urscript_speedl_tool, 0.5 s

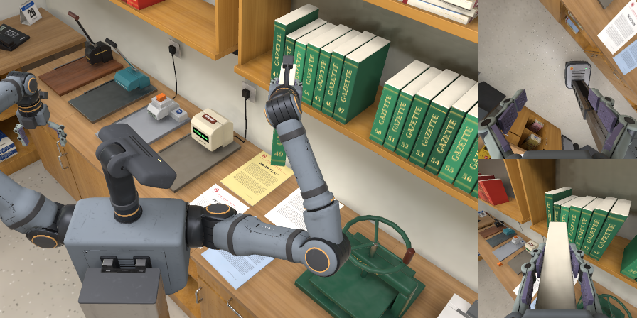R 132 671 969, 13 34 93, 99 0 -14, 40. L -597 953 1037, 0 100 0, 100 0 0, 106. Camera 1526, 1 70 72, 100 -1 0

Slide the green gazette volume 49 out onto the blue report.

speedl(in_tool([0.000, -0.075, 0.041, 0.32, 0.00, -0.12]), a=5) # right
rq_move(208) # right
speedl(in_tool([0.001, 0.000, 0.000, 0.00, 0.00, 0.00]), a=5) # left
rq_move(0) # left
